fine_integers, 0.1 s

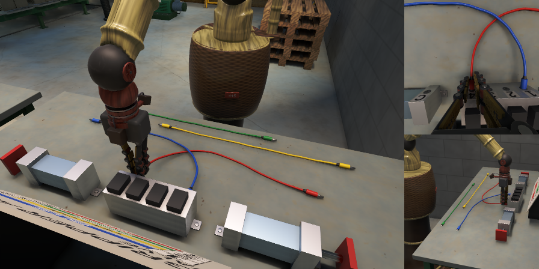R 667 -307 58, -1 1 -100, 33 94 1, 12. Camera 1090 -160 518, -78 3 -63, 3 100 2
66677,-30709,5796,-5291,-30828,-168,1241

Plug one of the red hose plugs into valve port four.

67512,-31064,6040,-5329,-30948,-111,0
